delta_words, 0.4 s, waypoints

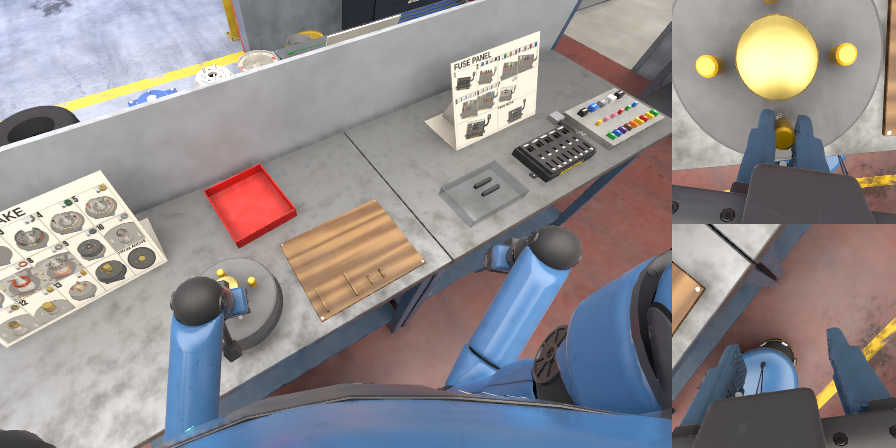R 372 683 314, 5 96 27, 99 0 -17, 69. L -225 692 221, -7 97 25, 97 0 26, 17. Base. Camera 850, 0 84 54, 100 0 0

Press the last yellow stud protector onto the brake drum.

R right 0 L right 1 down 23 away 1 close 11 B500500500
